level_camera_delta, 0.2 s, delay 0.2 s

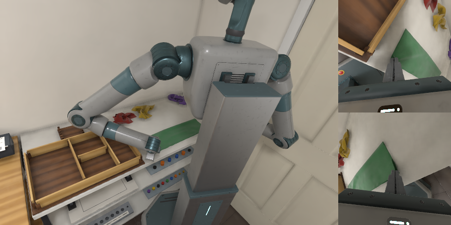R 399 837 1099, -56 81 18, 81 58 -9, 1. L -1 841 799, 1 81 59, 14 -58 80, 2. Base. Camera 855, 7 56 83, 99 -12 0

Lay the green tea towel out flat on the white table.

R500501499500500500499 L501501499500500500503 B500500500
